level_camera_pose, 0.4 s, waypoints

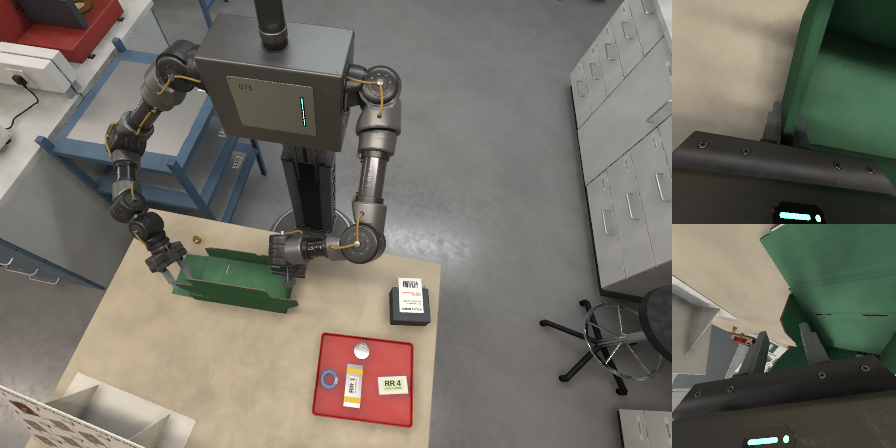R -500 1081 334, 39 67 -63, 45 46 76, 44. L -153 1149 357, -2 98 -18, -99 0 15, 9. Base. Camera 2036, 0 89 45, 100 0 0
R375770333539567437545546576044 L462787339498598482401500515009 B500500500

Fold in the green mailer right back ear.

L462790339496597477401500514008
